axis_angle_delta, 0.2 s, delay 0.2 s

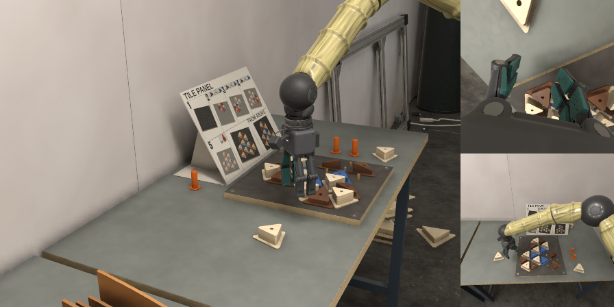R 854 39 103, -2 0 -100, 25 -97 0, 66. Base. Camera 1097 1192 625, -6 -93 -35, -100 8 -3

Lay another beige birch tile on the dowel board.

position: 6.1 7.0 -1.5; rotation: 0.02 -0.15 -0.99 4.3
base: 0.0 0.0 0.0
